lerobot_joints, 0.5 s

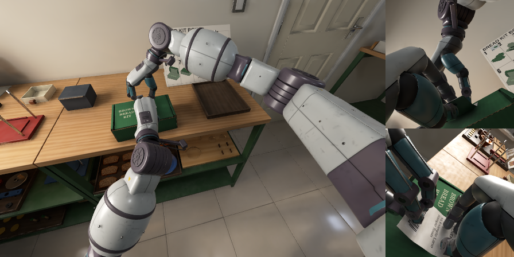R joints 109 24 -71 80 101 -73 -43, 787 60 944, 0 1 -100, -8 100 1, 16, tips 22 41 152, 30 77 154, 6 78 154. L joints 44 14 -36 129 -46 -62 47, 711 48 957, 83 10 -54, -54 -7 -84, 0, tips 22 -49 152, 30 -65 154, 6 -66 153. Torso joints 375. Base. Camera 232 -18 1324, 67 -16 -73, -23 -97 0
{"right_j1.pos": 108.5, "right_j2.pos": 24.4, "right_j3.pos": -70.6, "right_j4.pos": 80.3, "right_j5.pos": 100.6, "right_j6.pos": -73.4, "right_j7.pos": -43.2, "right_grip.pos": 13, "right_thumb_x.pos": 22.1, "right_thumb_y.pos": 41.0, "right_thumb_z.pos": 151.7, "right_index_x.pos": 29.6, "right_index_y.pos": 76.6, "right_index_z.pos": 153.8, "right_middle_x.pos": 6.0, "right_middle_y.pos": 78.0, "right_middle_z.pos": 153.7, "left_j1.pos": 44.4, "left_j2.pos": 13.8, "left_j3.pos": -35.5, "left_j4.pos": 129.4, "left_j5.pos": -45.9, "left_j6.pos": -62.0, "left_j7.pos": 47.1, "left_grip.pos": 0, "left_thumb_x.pos": 21.9, "left_thumb_y.pos": -48.9, "left_thumb_z.pos": 152.1, "left_index_x.pos": 29.8, "left_index_y.pos": -64.7, "left_index_z.pos": 153.9, "left_middle_x.pos": 6.0, "left_middle_y.pos": -65.7, "left_middle_z.pos": 153.4, "t1.pos": 374.5, "forward.pos": 0.0, "left.pos": 0.0, "turn_left.pos": 0.0}

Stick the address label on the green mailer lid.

{"right_j1.pos": 108.3, "right_j2.pos": 24.4, "right_j3.pos": -70.7, "right_j4.pos": 80.2, "right_j5.pos": 100.6, "right_j6.pos": -73.3, "right_j7.pos": -43.3, "right_grip.pos": 19, "right_thumb_x.pos": 21.1, "right_thumb_y.pos": 36.5, "right_thumb_z.pos": 152.9, "right_index_x.pos": 29.6, "right_index_y.pos": 78.7, "right_index_z.pos": 154.5, "right_middle_x.pos": 6.0, "right_middle_y.pos": 79.1, "right_middle_z.pos": 154.3, "left_j1.pos": 43.8, "left_j2.pos": 13.6, "left_j3.pos": -35.9, "left_j4.pos": 131.2, "left_j5.pos": -46.1, "left_j6.pos": -63.1, "left_j7.pos": 45.9, "left_grip.pos": 0, "left_thumb_x.pos": 21.9, "left_thumb_y.pos": -47.8, "left_thumb_z.pos": 152.2, "left_index_x.pos": 29.9, "left_index_y.pos": -65.8, "left_index_z.pos": 153.9, "left_middle_x.pos": 6.0, "left_middle_y.pos": -66.6, "left_middle_z.pos": 153.4, "t1.pos": 374.4, "forward.pos": -0.1, "left.pos": 0.1, "turn_left.pos": 0.0}
